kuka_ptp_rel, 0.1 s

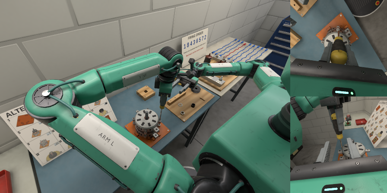R joints 67 58 -75 121 -20 41 96, 435 -64 238, -21 98 -5, 98 21 0, 42. L joints 109 28 -88 121 -70 91 -40, 411 51 247, 0 2 -100, -72 70 2, 31. Torso joints 637. Base. Camera 112 369 700, 57 -41 -71, -58 -82 1

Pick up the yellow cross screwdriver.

L: PTP_REL {A1 1.14, A2 -0.23, A3 -1.22, A4 -0.14, A5 0.52, A6 -0.64, A7 12.40}
L: GRIP(0.4)
